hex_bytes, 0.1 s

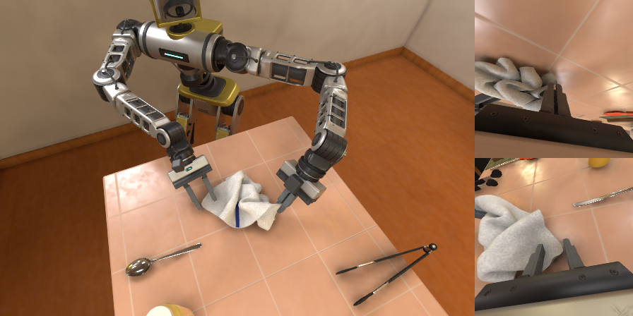R -99 611 286, 42 66 -62, -87 8 -49, 38. L 105 588 256, -46 82 -35, 61 0 -79, 3. Camera 628, -1 81 58, 100 2 0

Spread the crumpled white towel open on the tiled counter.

8087FF8077F47EC7FFBFC800800800800800800FFF
